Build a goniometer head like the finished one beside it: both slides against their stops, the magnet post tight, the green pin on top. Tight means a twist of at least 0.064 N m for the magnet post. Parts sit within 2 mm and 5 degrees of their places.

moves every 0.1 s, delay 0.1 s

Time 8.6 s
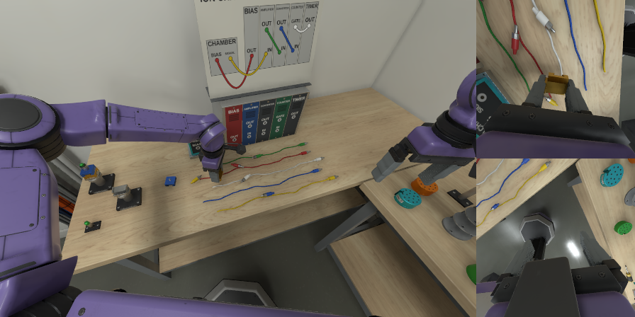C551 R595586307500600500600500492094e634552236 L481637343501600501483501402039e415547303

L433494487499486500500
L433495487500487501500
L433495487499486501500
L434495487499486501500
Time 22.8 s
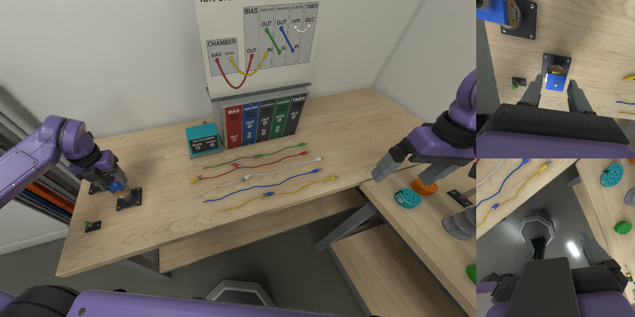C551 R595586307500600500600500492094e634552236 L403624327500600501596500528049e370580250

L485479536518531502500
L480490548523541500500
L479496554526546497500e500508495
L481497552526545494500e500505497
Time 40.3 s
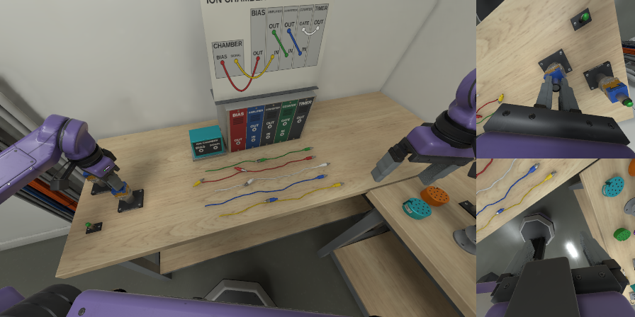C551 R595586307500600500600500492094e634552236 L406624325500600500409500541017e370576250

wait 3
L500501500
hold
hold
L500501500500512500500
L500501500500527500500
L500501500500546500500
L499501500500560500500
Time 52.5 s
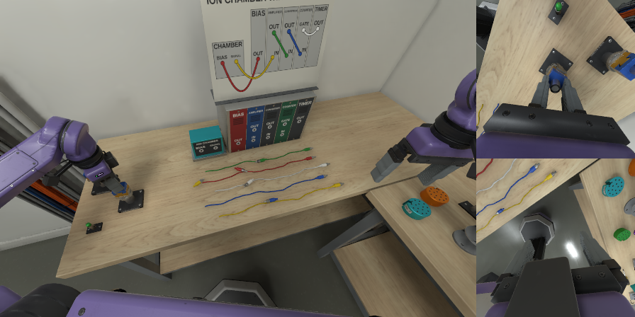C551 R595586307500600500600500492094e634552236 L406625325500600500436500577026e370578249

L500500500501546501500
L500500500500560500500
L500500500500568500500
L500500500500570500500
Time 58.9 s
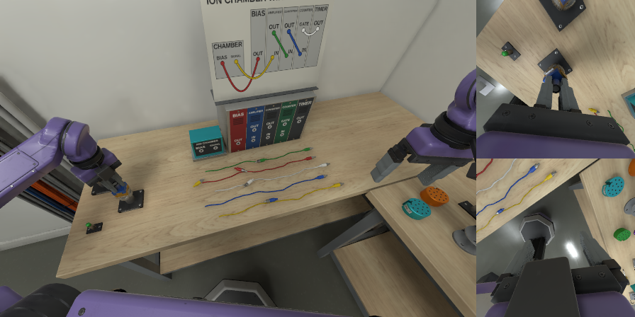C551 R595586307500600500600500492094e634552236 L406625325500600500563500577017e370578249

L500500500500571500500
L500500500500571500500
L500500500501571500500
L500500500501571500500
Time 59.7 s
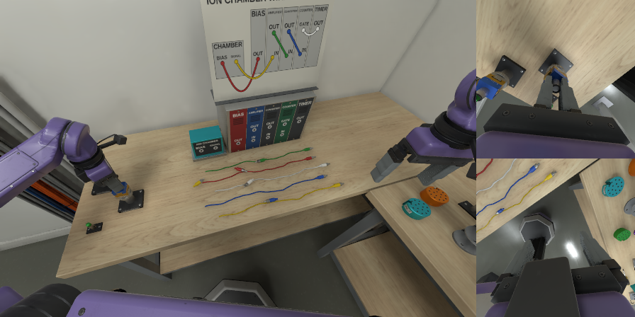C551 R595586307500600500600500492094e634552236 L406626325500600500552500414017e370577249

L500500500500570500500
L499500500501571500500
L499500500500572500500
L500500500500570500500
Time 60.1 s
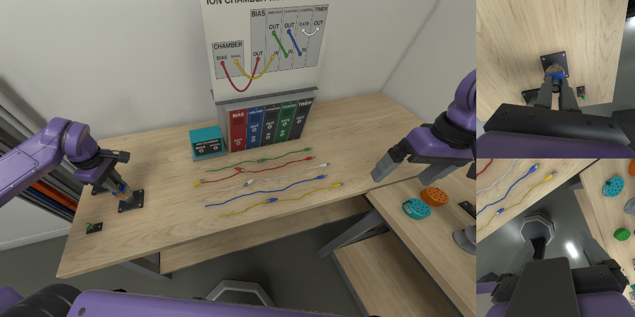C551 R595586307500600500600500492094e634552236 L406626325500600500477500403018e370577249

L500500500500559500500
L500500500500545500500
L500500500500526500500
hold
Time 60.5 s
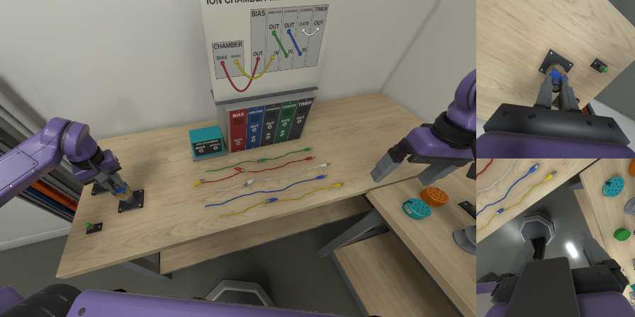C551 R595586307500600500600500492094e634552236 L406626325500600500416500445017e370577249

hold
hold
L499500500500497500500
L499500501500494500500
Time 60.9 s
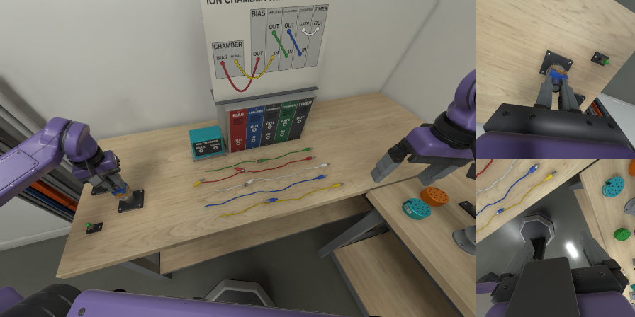C551 R595586307500600500600500492094e634552236 L406626325500600500411500454017e370577249

hold
hold
L499500500
hold
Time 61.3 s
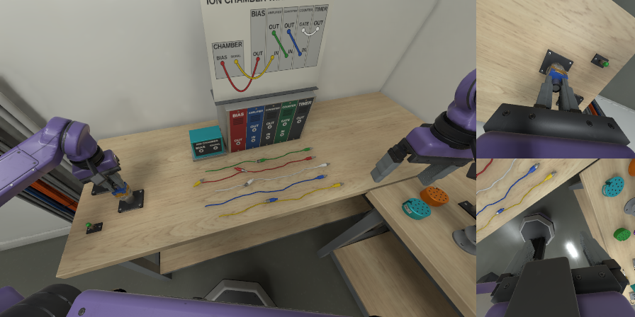C551 R595586307500600500600500492094e634552236 L406626325500600500414500449017e370577250

hold
L499500500500500500510
L499500500500500500506
hold
hold
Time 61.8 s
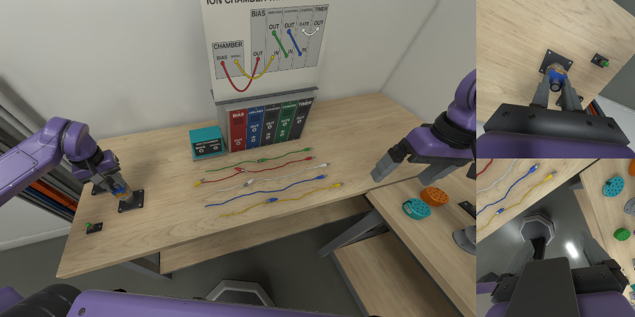C551 R595586307500600500600500492094e634552236 L406626325500600500414500449023e370577249

L501495500
L501488500
L498479497500498500500
L493473491500494500500
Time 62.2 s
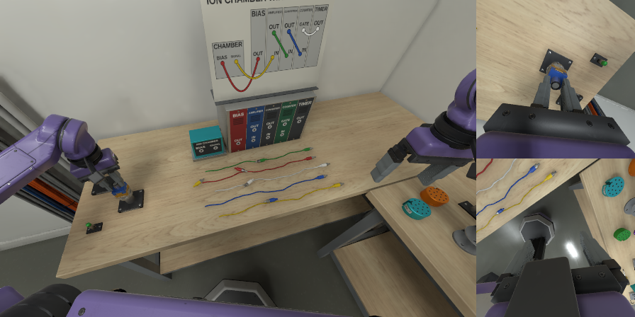C551 R595586307500600500600500492094e634552236 L406623325500600500414500449023e370576250

L484481482500487500500
L475503472500480500500e500521466
L467523464500474500500e503528452
L464533460499472500500
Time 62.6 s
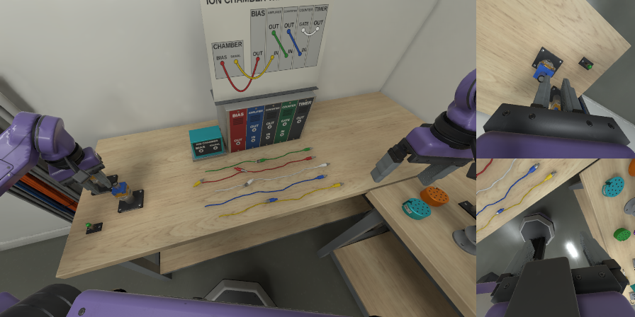C551 R594586307500600500600500492094e634552236 L399619318500600500424501435023e369580243

L466532461499473500500
L470529465499476501500
L477524472500481501500
L483517480500486501500
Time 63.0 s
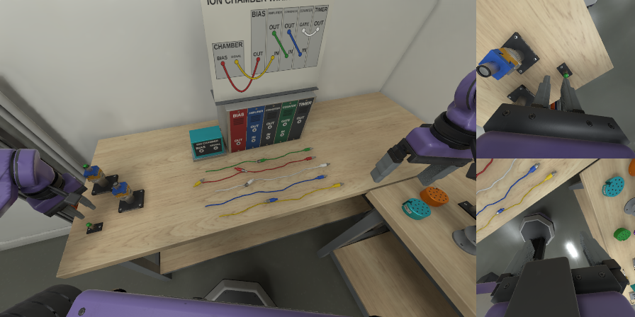C551 R595587307500600500600500492094e634552236 L388630305500600500449500414023e373591225

L489511488499491500500
hold
hold
hold
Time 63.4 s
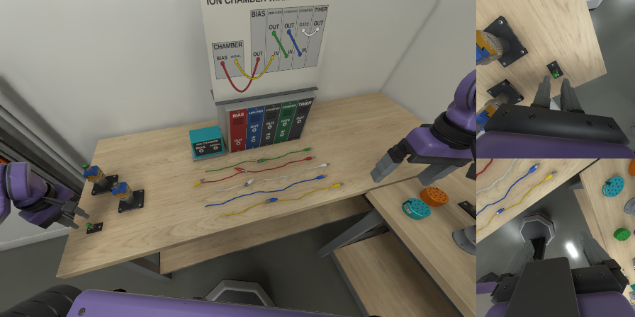C551 R595587307500600500600500492094e634552236 L384634301500600500459500409023e376594218

hold
L501509500501500500494
L502518500
L502524500
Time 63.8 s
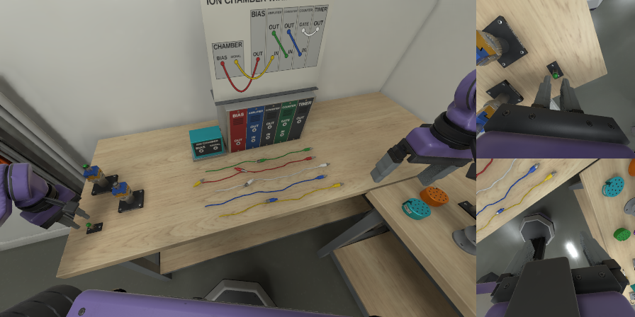C551 R595587307500600500600500492094e634552236 L384637301500600500459500409017e376595218

L501522500
L500515500
hold
hold
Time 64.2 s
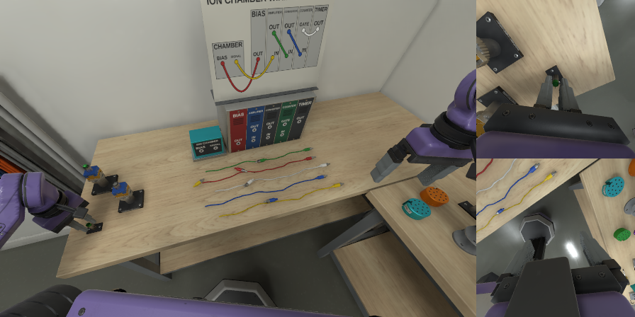C551 R595587307500600500600500492094e634552236 L384643301500600500459500409017e377596217

hold
L500500500500500500497
L500500500500500500496
hold
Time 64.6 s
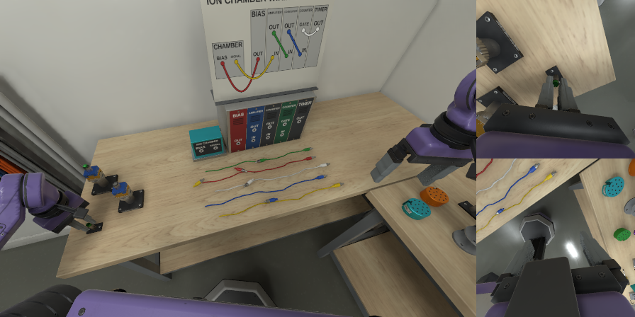C551 R595587307500600500600500492094e634552236 L384643301500600500459501409013e377596217

L500500500500500500497
hold
hold
L500500500500500500500
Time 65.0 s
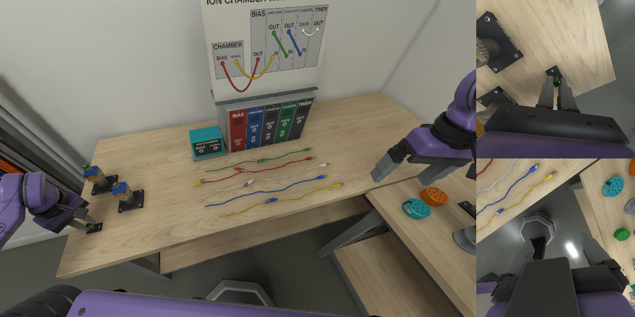C551 R595587307500600500600500492094e634552236 L384643301500600500459500409014e377596217

L500501500
hold
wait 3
L500492500
L501481501
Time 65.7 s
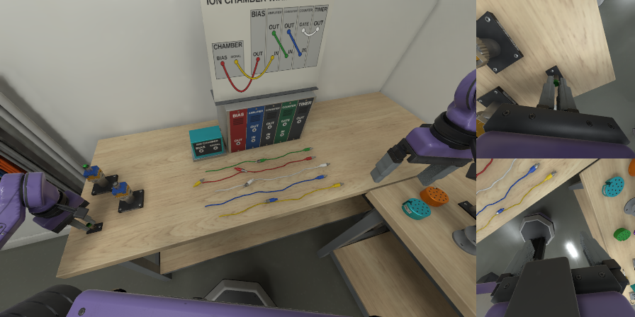C551 R595587307500600500600500492094e634552236 L384643301500600500459500409011e377596217

L504466504500499500500
L508455508500498500500
L514447515500496500500
L520447523500495500500
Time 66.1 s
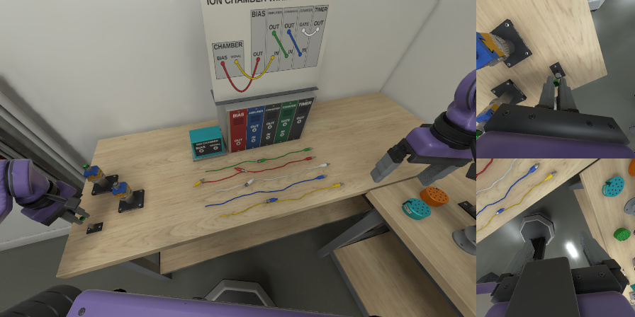C551 R595587307500600500600500492094e634552236 L386630303500600501460501408011e375593220

L528456533499494500500
L535469540499493500500
L538484543500494500500
L537495540500494500500
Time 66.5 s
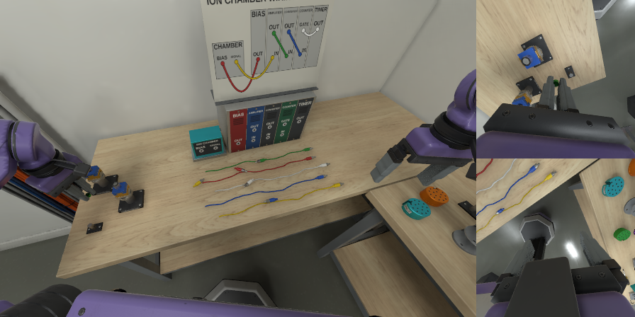C551 R595587307500600500600500492094e634552236 L398615316500600500468499405011e370582241

L528505530
L517509519
L507509509501499499500
hold
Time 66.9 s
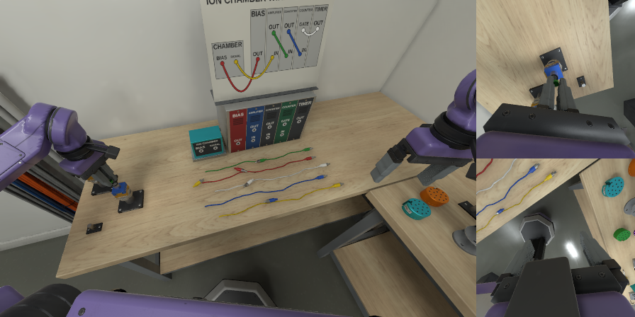C551 R594587307500600500600500492094e634552236 L406617325499600499472499404011e370575250

hold
hold
hold
hold
L500502500
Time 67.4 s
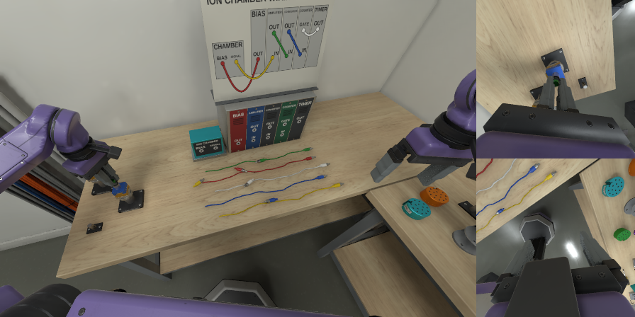C551 R595587307500600500600500492094e634552236 L406617325500600500472500404011e370576250

L500505500
L500507500
L500507500
L500505500
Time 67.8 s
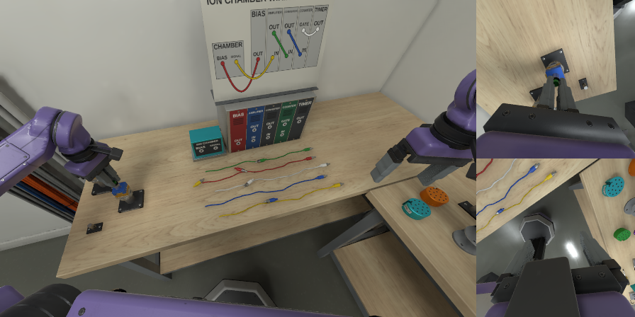C551 R595587307500600500600500492094e634552236 L406619325500600500472500404011e370576250

hold
hold
hold
L500500500500500500540
L500500500500500500540
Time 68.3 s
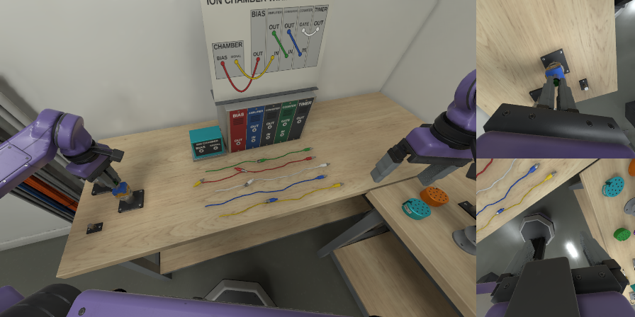C551 R595587307500600500600500492094e634552236 L406620325500600500472500404011e370576250

L500500500500500500533
hold
hold
hold
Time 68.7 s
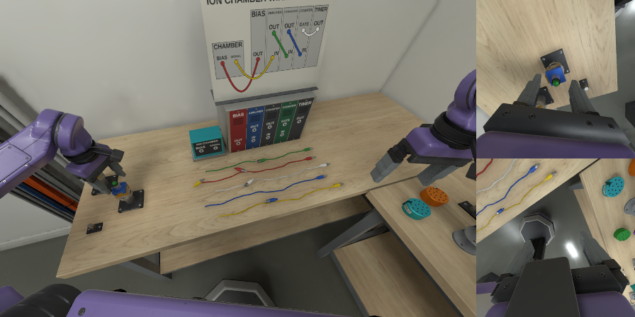C551 R595587307500600500600500492094e634552236 L406620325500600500472500404056e370576250

L500496500
L500488500
L500476500
L500462500
L500453500
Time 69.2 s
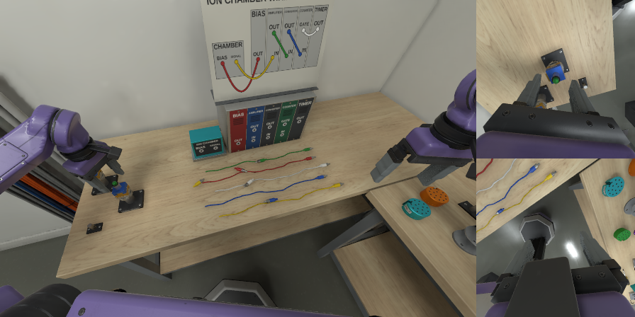C551 R595587307500600500600500492094e634552236 L406616325500600500472500404056e370575250

L500448500
L500453500
L500464500
L500477500
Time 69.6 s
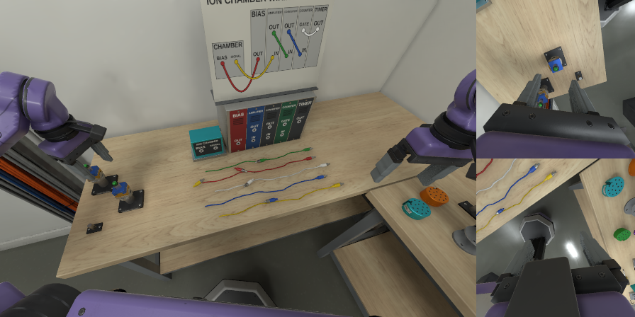C551 R595587307500600500600500492094e634552236 L406599325500600500472500404056e370571254

L500489500
hold
hold
hold
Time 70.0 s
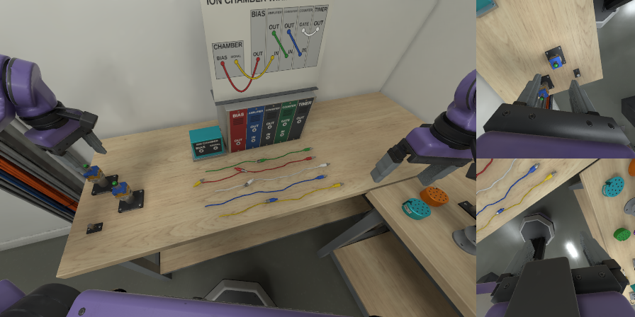C551 R595587307500600500600500492094e634552236 L406593325500600500472500404056e371569255

hold
hold
hold
hold
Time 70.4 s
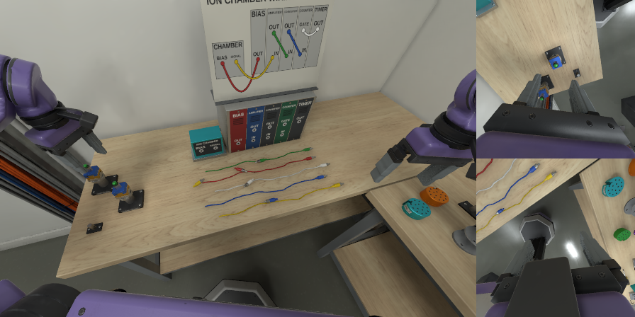C551 R595587307500600500600500492094e634552236 L406593325500600500472500404056e371569255

hold
hold
hold
hold
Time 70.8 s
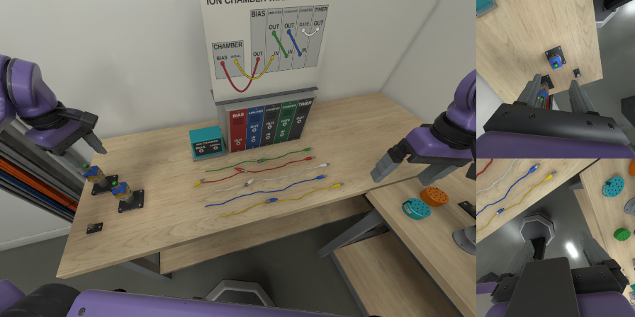C551 R595587307500600500600500492094e634552236 L406593325500600500472500404056e371569255

done
